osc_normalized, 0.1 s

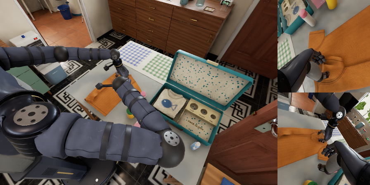R 430 -160 154, 0 1 -100, 79 61 1, 35, tips 15 22 124, 21 71 126, 4 72 126, -12 72 122, -27 74 109. L 571 -4 34, 1 42 -91, -6 91 42, 35, tips 15 -22 124, 21 -72 125, 4 -72 125, -12 -72 122, -28 -74 109. Base. Camera 125 -494 765, 47 33 -82, 57 -82 -1

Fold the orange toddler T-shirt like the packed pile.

[0.025, -0.019, 0.001, -0.008, 0.004, 0.022, 0.27, 0.000, 0.000, 0.000, 0.000, 0.000, 0.000, 0.000, 0.000, 0.000, 0.000, 0.000, 0.000, 0.000, 0.000, 0.000, -0.016, -0.014, 0.027, -0.091, -0.011, 0.065, 0.28, 0.000, 0.000, 0.000, 0.000, 0.000, 0.000, 0.000, 0.000, 0.000, 0.000, 0.000, 0.000, 0.000, 0.000, 0.000, 0.000, 0.000, 0.000]
